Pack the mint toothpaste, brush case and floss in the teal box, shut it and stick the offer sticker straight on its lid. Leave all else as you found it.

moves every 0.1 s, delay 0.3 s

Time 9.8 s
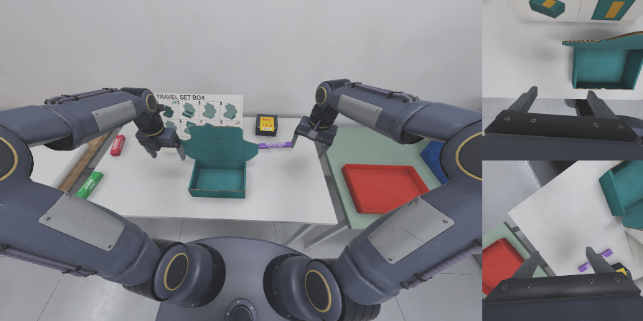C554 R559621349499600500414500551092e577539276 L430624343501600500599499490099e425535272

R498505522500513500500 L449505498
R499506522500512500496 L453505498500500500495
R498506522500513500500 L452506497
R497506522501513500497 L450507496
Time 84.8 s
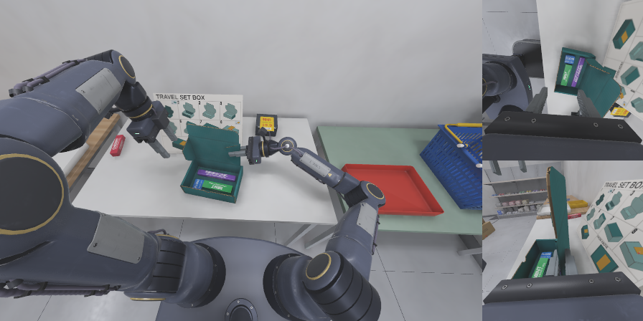C554 R487637360404528510511501599009e605636308 L447599336518598499509500600059e449529260

L527496534501500507500
L525498533499500506500
L526499534497500505500
L525502535495500503500
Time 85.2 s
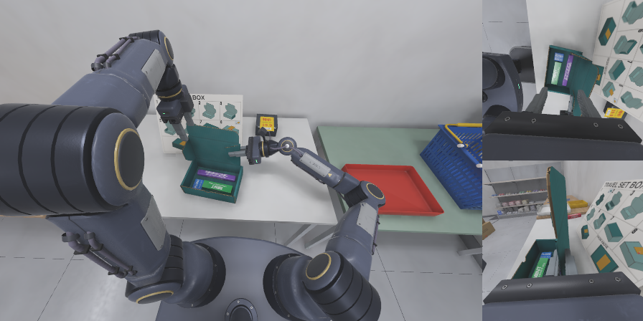C554 R487637360404528510511501599009e605636308 L458596350506600499510500600059e463531272

L524505534493500501500
L521511529491500500500
L520518522490500501500
L514525510493500501500
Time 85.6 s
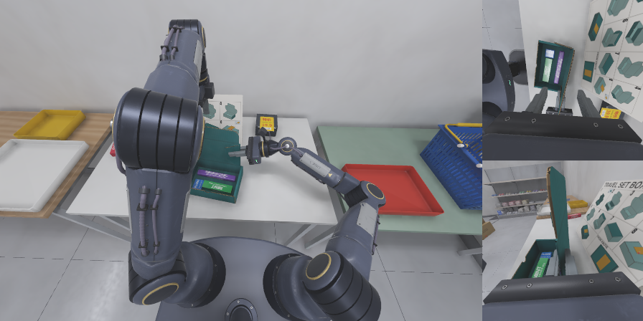C554 R487637360404528510511501599009e604635308 L470596364499600495509506599059e475540289

L508527500496500500500
R499498498 L503522495
L500516496499500499500
L499508497
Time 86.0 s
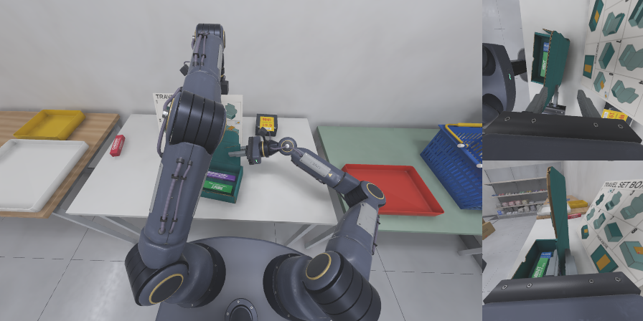C554 R487637360404528510511501599009e604635307 L478603374497598482509519598059e479552306

L499503498500500500500
hold
L499499499
hold
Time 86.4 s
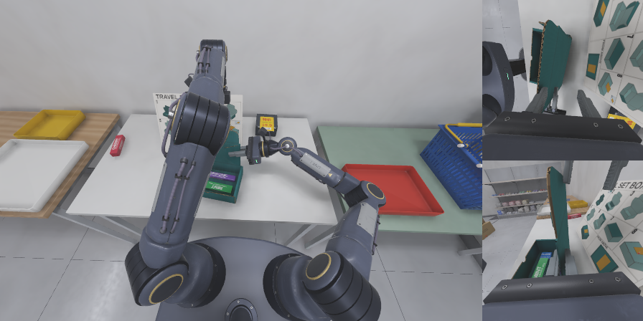C554 R487637360404528510511501599009e605635307 L479610373498598479509521597059e481552306

hold
hold
L498499499
hold
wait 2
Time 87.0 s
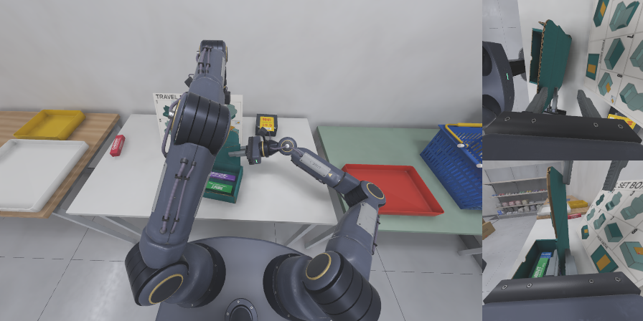C554 R487637360404528510511501599009e604635307 L479610373497598480509521597059e481552306

L500501497500503500500
L501502495500506500500e505501498
L501501495500507500500
L501501494500506500500
